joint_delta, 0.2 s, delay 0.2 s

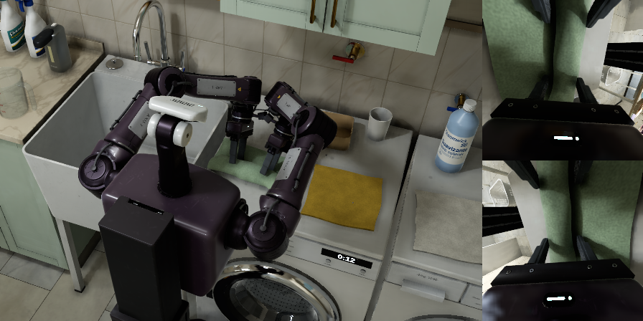R joints 115 4 -136 66 -72 71 57, 487 -73 39, -51 16 -84, 85 -5 -53, 56. L joints 116 -4 -142 63 -63 78 59, 491 35 37, -52 -11 -84, -85 4 52, 56. Torso joints 616. Base. Camera -737 -508 1361, 65 28 -70, 41 -91 1

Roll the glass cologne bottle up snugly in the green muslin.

R506567576577503393549518 L514559575567480396523518 B500500500
